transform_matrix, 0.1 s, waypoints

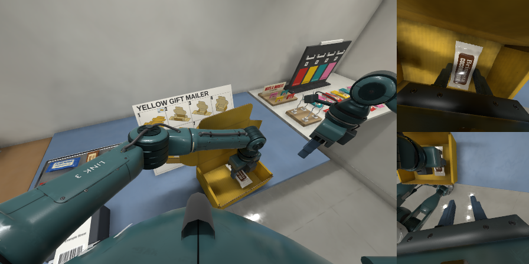R 380 -332 213, 0 14 -99, 64 -76 -11, 36. L 407 -168 29, 0 0 -100, 46 -89 0, 49. Base. Head 0 45. Camera 111 0 561, 71 0 -71, 0 -100 0
right matrix: 0.765 0.644 -0.003 0.380 0.638 -0.758 0.138 -0.332 0.086 -0.107 -0.990 0.213; gripper: 0.036
left matrix: 0.890 0.455 -0.004 0.407 0.455 -0.890 -0.002 -0.168 -0.004 0.000 -1.000 0.029; gripper: 0.049
base: 0.000 0.000 0.000
head: -0.001 0.784

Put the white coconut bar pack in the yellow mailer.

right matrix: 0.768 0.641 0.000 0.380 0.635 -0.761 0.138 -0.332 0.088 -0.106 -0.990 0.213
left matrix: 0.891 0.455 -0.001 0.408 0.455 -0.891 -0.003 -0.164 -0.002 0.002 -1.000 0.022; gripper: 0.043
head: -0.003 0.784
